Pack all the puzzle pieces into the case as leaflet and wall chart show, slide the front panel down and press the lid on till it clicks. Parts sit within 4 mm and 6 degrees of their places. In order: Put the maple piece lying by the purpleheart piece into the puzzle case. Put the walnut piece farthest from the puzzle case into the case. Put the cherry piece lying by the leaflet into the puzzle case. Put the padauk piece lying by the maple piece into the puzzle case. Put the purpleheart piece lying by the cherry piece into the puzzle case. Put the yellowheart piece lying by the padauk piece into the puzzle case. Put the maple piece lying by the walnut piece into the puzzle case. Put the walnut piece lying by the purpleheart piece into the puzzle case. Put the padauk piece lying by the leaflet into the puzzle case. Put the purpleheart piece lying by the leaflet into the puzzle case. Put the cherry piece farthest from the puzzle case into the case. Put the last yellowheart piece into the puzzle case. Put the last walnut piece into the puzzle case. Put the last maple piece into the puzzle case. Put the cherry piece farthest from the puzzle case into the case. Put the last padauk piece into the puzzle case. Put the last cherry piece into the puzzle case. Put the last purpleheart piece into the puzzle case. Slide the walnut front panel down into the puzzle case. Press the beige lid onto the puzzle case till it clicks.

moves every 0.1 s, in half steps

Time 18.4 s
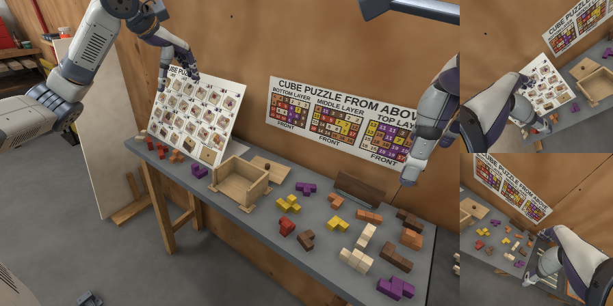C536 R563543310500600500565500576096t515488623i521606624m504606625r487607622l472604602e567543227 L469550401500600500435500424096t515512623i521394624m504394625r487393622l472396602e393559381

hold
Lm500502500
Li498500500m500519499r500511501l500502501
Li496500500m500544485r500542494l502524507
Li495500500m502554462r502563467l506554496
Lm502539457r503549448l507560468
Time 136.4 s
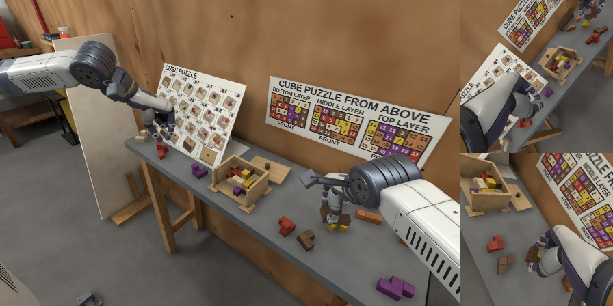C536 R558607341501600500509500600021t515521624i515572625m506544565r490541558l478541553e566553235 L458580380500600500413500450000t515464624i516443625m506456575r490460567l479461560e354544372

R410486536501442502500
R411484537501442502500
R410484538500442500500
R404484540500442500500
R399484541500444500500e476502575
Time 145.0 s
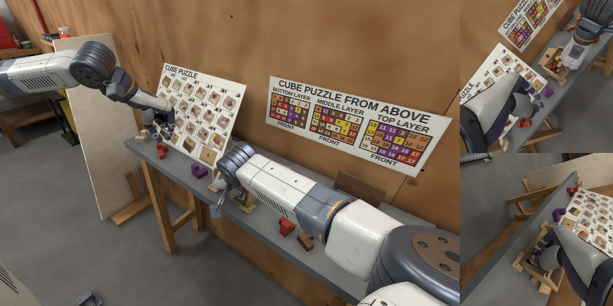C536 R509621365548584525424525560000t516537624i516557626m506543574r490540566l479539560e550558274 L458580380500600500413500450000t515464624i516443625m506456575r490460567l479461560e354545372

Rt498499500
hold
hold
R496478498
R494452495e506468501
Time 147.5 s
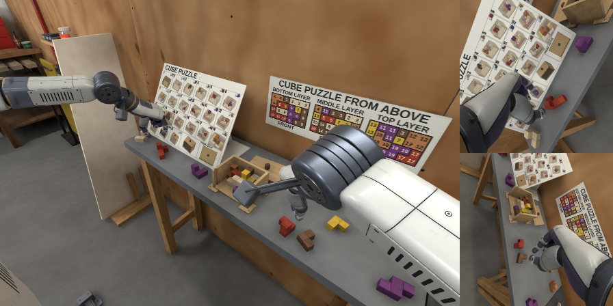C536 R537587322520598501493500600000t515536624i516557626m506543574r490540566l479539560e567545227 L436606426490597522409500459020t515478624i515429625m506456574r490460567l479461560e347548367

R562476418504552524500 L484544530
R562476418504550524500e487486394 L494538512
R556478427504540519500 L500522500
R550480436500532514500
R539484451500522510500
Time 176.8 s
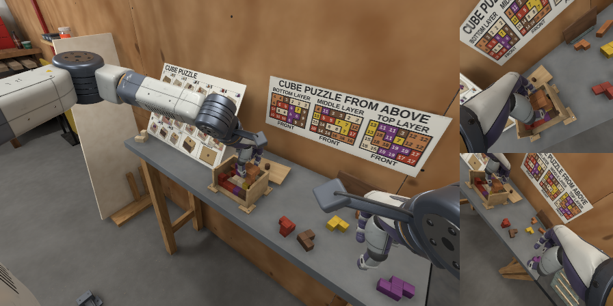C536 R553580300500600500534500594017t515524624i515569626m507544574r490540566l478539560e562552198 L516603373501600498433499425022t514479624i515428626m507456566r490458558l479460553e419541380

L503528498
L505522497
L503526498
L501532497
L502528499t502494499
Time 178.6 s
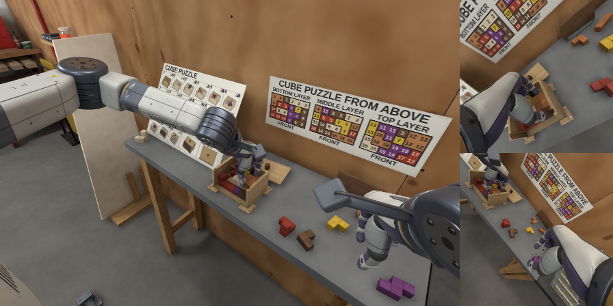C536 R553581300500600500534500594017t515524624i515569626m507544574r490540566l478539560e562552198 L516608372502600499432501427029t515483624i515423625m507456567r490458559l478460554e420544380

L488484489513524498500m500500506r500502504
L486492487519534496500m500500506r500502504l500500503
L484496487524542496500
L484500484525546495500r500500502l500500502
L484500484525546495500r500500502
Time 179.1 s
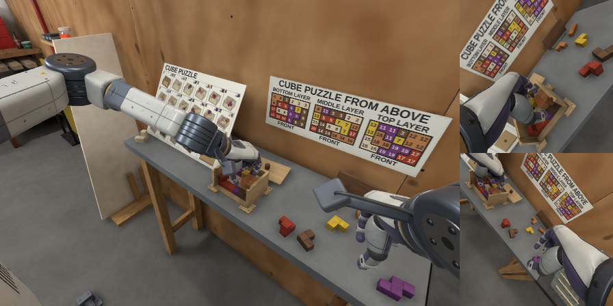C536 R553580300500600500534500594017t515524624i515569626m507544574r490540566l478539560e562552198 L513606369509598517411515456029t515484624i515423625m507456573r490460564l478460558e413543382

L483502485527546496500m499500501e461496507
L484502487527546496500t500494500i500506500r500499502l501501502e465494505
L484506487525546495500t500488500i500512500e465498505
L484508487525546495500t500488500i501512500e463500503
L486512490524544496500t500489500i501513500e466502504
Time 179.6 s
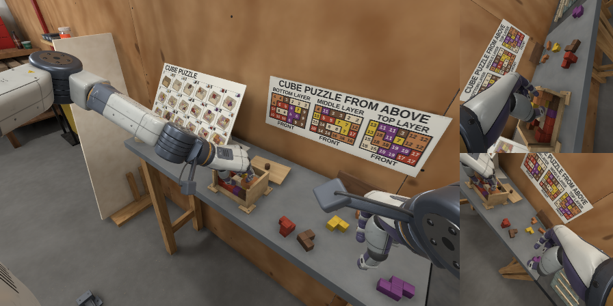C536 R553581300500600500534500594017t515524624i515569626m507544574r490540566l478539560e562552198 L509607366523591534403524501012t515472624i515434626m506456574r490460566l479461560e403542383

L490516492521540495500t500490500i501511500e473504504
L495520496517530496500t500497499i500504499m500500499r500500499l500500499e483510500
L497522499510520498500t500497500i500504500m501500500r500501500
Lt500498499i500503499r500500499
L500504500t500494498i501507498m500500497r500499498l500500498
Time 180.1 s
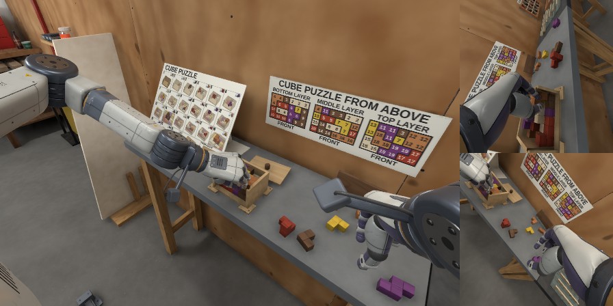C536 R553580300500600500534500594017t515524624i515569626m507544574r490540566l478539560e562552198 L508611366532587538406525523000t515464624i516444625m507456574r490460565l479461559e399544383

L500500500500500500500t500499500i500502500m499500500r500499500l500500501
Lt500497499i500503499m500500499r500500499l501500500
L502500499t500501501i500497501m500500502r500501501l501500501
L506500498t500499500i500501500m500500501
L508500497t500501501i500497501r500500501
L509500499t500498500i500502500
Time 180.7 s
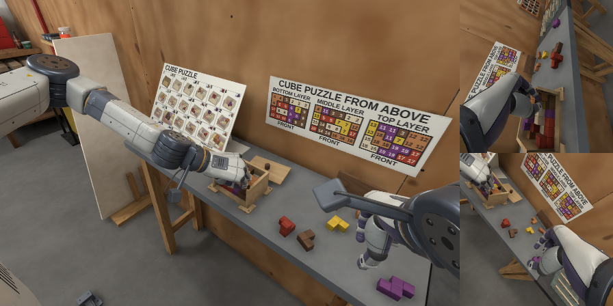C536 R553580300500600500534500594017t515524624i515569626m507544574r490540566l478539560e562552198 L509611365532587538406525523000t515462624i516446625m506456574r490460566l479461559e400544383

L508500504t500501501i500498501
L507500507
L507500510
L506502508
L506500508
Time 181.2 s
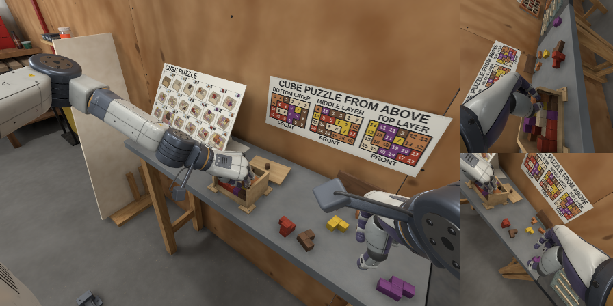C536 R553580300500600500534500594017t515524624i515569626m507544574r490540566l478539560e562552198 L511611367532587538406525523000t515463625i516444626m506456574r490460566l479461559e401544383

L507500507
L507500507
L506500508
L507500510
L508500509
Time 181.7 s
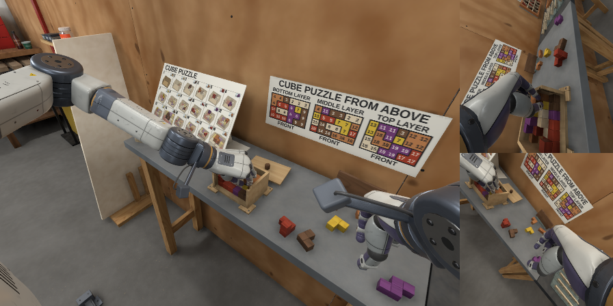C536 R553580300500600500534500594017t515524624i515569626m507544574r490540566l478539560e562552198 L513611369532587538406525523000t515463625i516444626m506456574r490460566l479461559e402543383

L507500507
L506500508
L506500508
L506500508
L507500507
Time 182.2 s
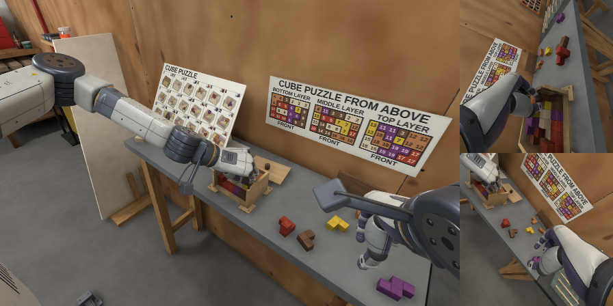C536 R553580300500600500534500594017t515524624i515569626m507544574r490540566l478539560e562552198 L514611371532587538406525523000t515463625i516444626m506456574r490460566l479461559e404543383

L508498509
L507498507
L503500505i499499500
Li499497500
L498500501
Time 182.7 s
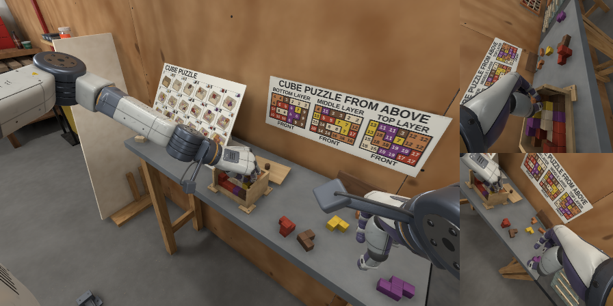C536 R553580300500600500534500594017t515524624i515569626m507544574r490540566l478539560e562552198 L516611372532587538406525523000t515464625i516446625m506456574r490460566l479461559e405543383

L496500498
Li499496501
hold
hold
hold
R505512518499504498500t499490500i500510500 L497480495
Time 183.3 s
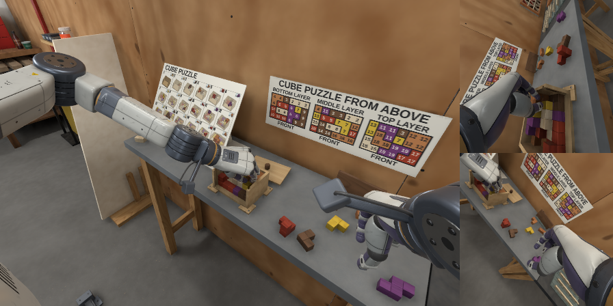C536 R553580300500600500534500594017t515524624i515569626m507544574r490540566l478539560e562552198 L515611372532587538406525523000t515464625i516443625m506456574r490460566l479461559e404543383

R515526539498510497500t499488500i500512500 L493462493497498499500
R519540560497516495500t500490500 L495462496491488504500i500501500e502458499
R526548572494522492500 L498474501481478508500t500506500i499495500e517458496
R529556584492530488500 L503480505474470511500t500518500i499484500
R533562594490536485500 L504480509469462514500t500523500i499477500
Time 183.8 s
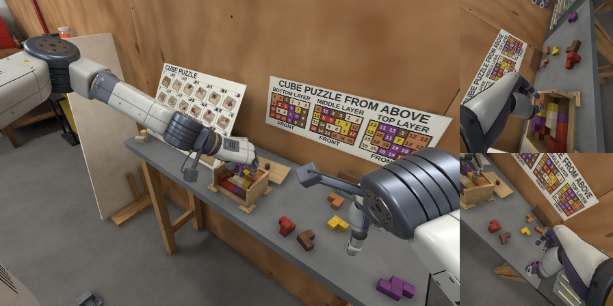C536 R559591315505600495549502587035t515512624i515581626m506544574r490540566l478539560e565559217 L514604371524592531403523506009t515470625i515436626m506456574r490460566l479461559e406534382

R532560599490536485500e494528628 L504478512467460516500
R531562598490536485500 L504480512466458514500
R532560592491534484500 L504482512464456515500
R529558584493530486500 L504484512464458515500
R525554568495524489500 L503484515459468514500
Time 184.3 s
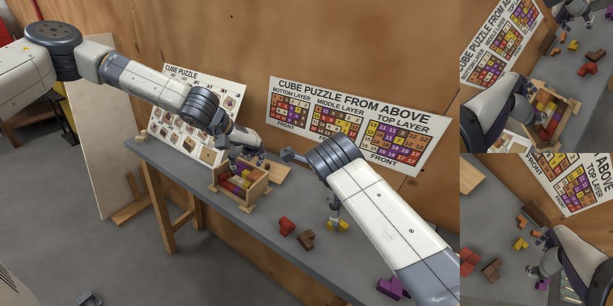C536 R568607339514598483574502568035t515512624i515581626m506544574r490540566l478539560e560566249 L514599373503600505407505465035t515488625i515418626m506456574r490460566l479461559e412527380

R518550551497516492500 L501486516452478511500
R509546528498508494500 L501486516447482508500
R502538510 L501488516445486504500
R501522502 L501490516445486504500
L501492516445486504500
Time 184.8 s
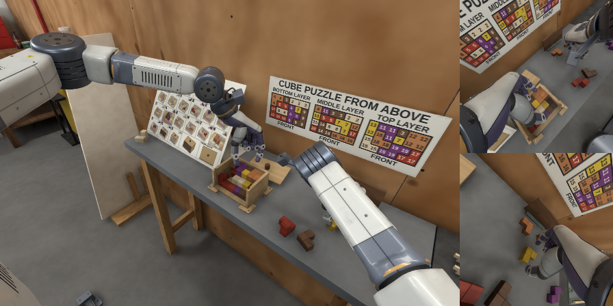C536 R570617346516597480579500562035t515512624i515581626m506544574r490540566l478539560e556571257 L514595376499591459414478454036t515488625i515418626m506456574r490460566l479461559e412533381

L501492516443488503500
L500492517443488503500
Re500502500 L500492517443486506500e519540496
Re503494501 L500492514443486506500e525536495
L500494514443488506500
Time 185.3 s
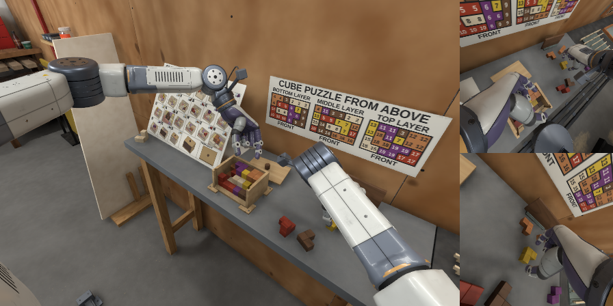C536 R570617346516597480578500562035t515512624i515581626m506544574r490540566l478539560e556570257 L515592378503559420421452462036t515488625i515418626m506456574r490460566l479461559e416545381

L500494514445488504500
L501492516447488505500
L500490514449488504500e526546485
L501492512456490504500e525546483
L500494510468492503500e521534488
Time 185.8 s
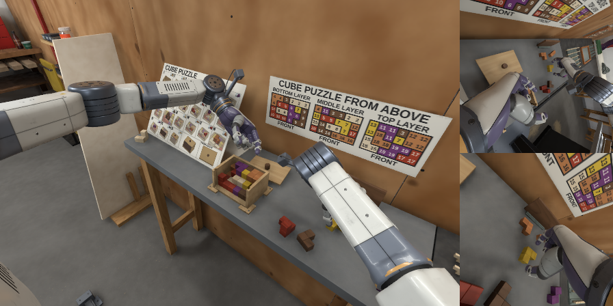C536 R570617346516597480579500562035t515512624i515581626m506544574r490540566l478539560e556570257 L515588381511517402426436480036t515488625i515418626m506456574r490460566l479461559e423557378

L501496504482496503500e513520491
L499498503493498500500
hold
hold
R500514500
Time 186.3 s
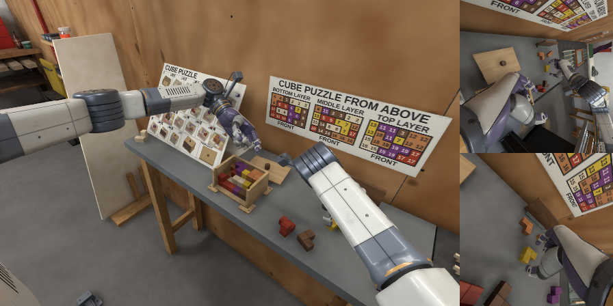C536 R570617346516597480579500562035t515512624i515581626m506544574r490540566l478539560e556570257 L515587382513509401427434484036t515488625i515418626m506456574r490460566l479461559e424559376

R499528498498502501500t500506500i500495500
R501532497
R502526499t500506500i500495500
R500516500t500504500i500494500
Rt500504500i500494500
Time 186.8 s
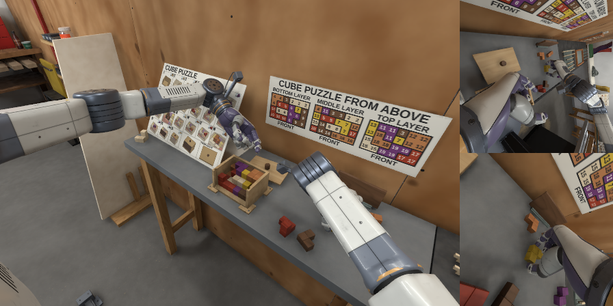C536 R570623345516597479579501561025t515519625i515575626m506544574r490540566l478539560e555573257 L515587382513509401427434484036t515488625i515418626m506456574r490460566l479461559e424559377

Rt500504500i500494500
Rt500499500i500498500
Rt500504499i501494499m500500499r500500499l501500499
Rt500507498i501493498m500500497r500500497l501500497
R500496500t501509499i501492499
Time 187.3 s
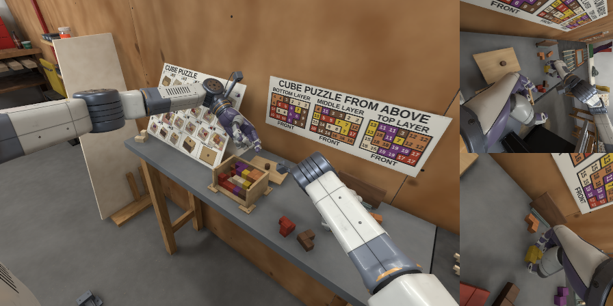C536 R570623345516597479579500561022t515520624i515571625m507544572r490540564l479539558e555573257 L515587382513509401427434484036t515488625i515418626m506456574r490460566l479461559e424559377

R500474500m500500497r500500497l501500497
R496450501503498501500m500500497r500500497
R479440505514494503500t500507499m500500497l500501498
R456444511526490506500
R438450516539484507500m500500497r500501498l500501498e514502461 L502500499501500502500
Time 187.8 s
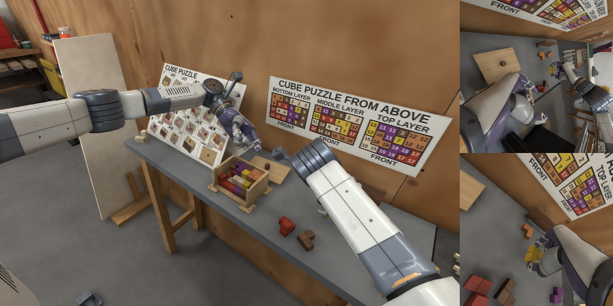C536 R564611348514599493576494565022t515521625i515571626m507544568r490540561l479540554e557570254 L515587382513509401427434484036t515488625i515418626m506456574r490460566l479461559e424559377

R429456517546480507500
R425464518550478509500
R426468520554478511500m500500499r500501499l500501499
R428472519554478511500
R432472518556476510500
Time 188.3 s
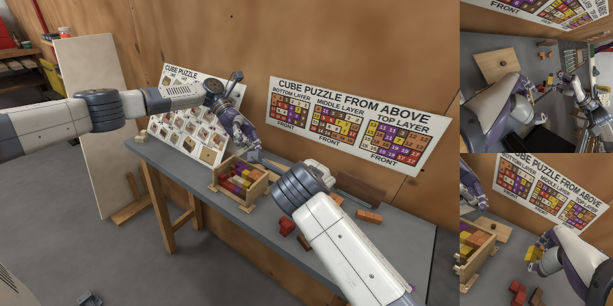C536 R544601354503591540564467570022t515521625i515571626m507544566r490541559l478541553e558577242 L515587382513510401427433483036t515488625i515418626m506456574r490460566l479461559e425559377

R432472518556476510500
R430474519556476510500e478552462
R429474520556478510500e467560474
R427474524553478510500
R427474524547480509500
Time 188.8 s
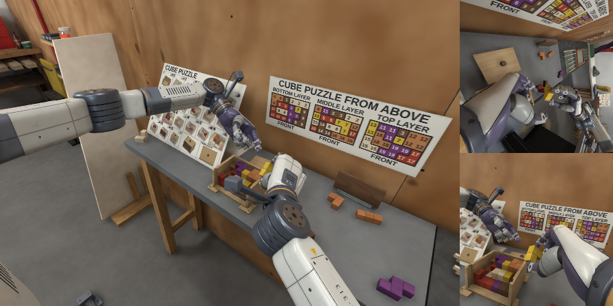C536 R525593361484562577554440559022t515521625i515571626m507544566r490541558l478541553e551591234 L515587382513510401427433483036t515488625i515418626m506456574r490460566l479461559e425559376

R434476524539484507500
R446482520531488506500
R461488515519492504500
R480494506509496503500
hold
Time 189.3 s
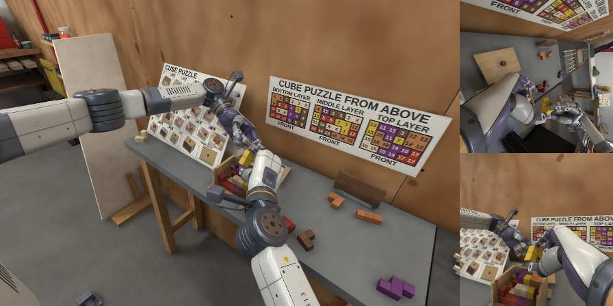C536 R514588365475545586552431551022t515521625i515571626m507544566r490541558l478541553e540604235 L515587382513510401427433483036t515488625i515418626m506456574r490460566l479461559e425559376

R498500501
hold
hold
hold
L500498486
L499498471
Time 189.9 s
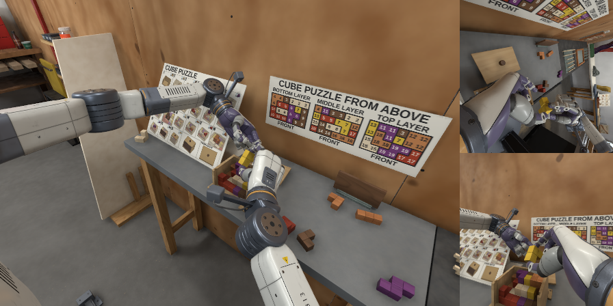C536 R514588365475545586552431551022t515521625i515571626m507544566r490541558l478541553e539605236 L515587380513510401427433484036t515488625i515418626m506456574r490460566l479461559e424559377

Rt501507499r499501499 L501500460500498500500
L503502459t500494500i500505500
L504502463503498501500
L503502473t500495500i500506500
Lt500496500i500506500
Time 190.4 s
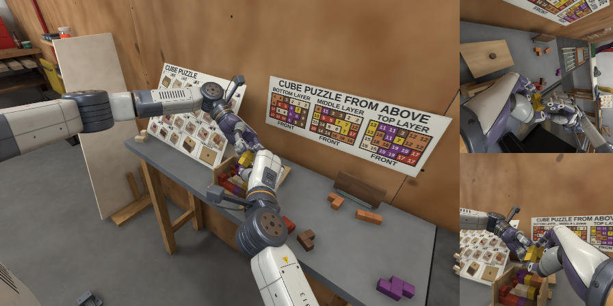C536 R514588365475545586552431551022t515521625i515571626m507544566r490542558l478541553e539605236 L516588371514511402428433482027t515482625i515424626m506456574r490460566l479461559e416561379

Lt500496500i500507500
L500500500t500496500i500507500
Lt500495500i500501500
Lt500499499i501505499
Lt500495499i501510498m500500499r500500499l500500499
